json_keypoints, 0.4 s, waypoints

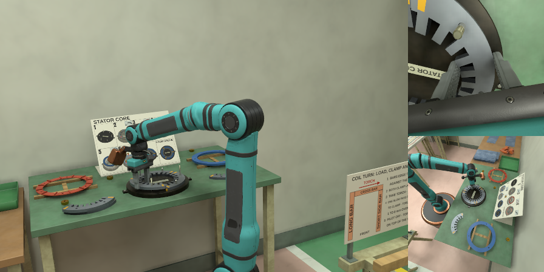R 539 134 44, 0 0 -100, -36 93 0, 51. Base. Camera -961 764 641, 82 -52 -24, -55 -84 -5
{"arm": {"points": [539.1, 133.8, 163.6, 551.7, 100.8, 43.5, 526.0, 167.4, 43.7]}, "base": [0.0, 0.0, 0.000]}

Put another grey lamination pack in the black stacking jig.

{"arm": {"points": [538.8, 134.0, 155.7, 549.8, 105.4, 35.7, 527.7, 162.6, 35.7]}, "base": [-0.2, -0.1, 0.000]}
